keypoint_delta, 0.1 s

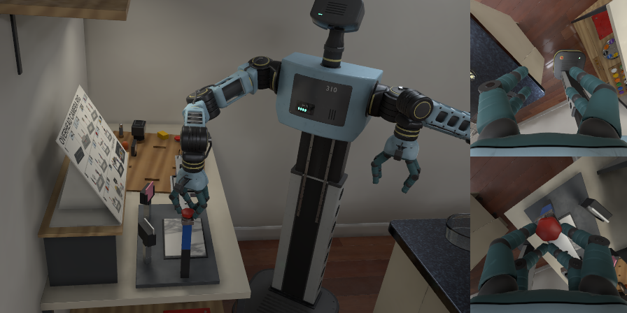R -61 726 1057, 0 100 1, -93 0 36, 31, tips 19 -23 130, 19 24 131, -19 4 131, -19 -7 131. L 479 579 1046, 0 100 0, -89 0 46, 60, tips 19 38 131, 19 -38 131, -19 -37 131, -19 38 131. Base. Camera 978, 4 46 89, 100 -9 0

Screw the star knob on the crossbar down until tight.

R503500498483499500519499502t500514496i500477492m500478487r500522488 L500500500496500502504500498t500500500i500501500m500500500r500500500 B500500500
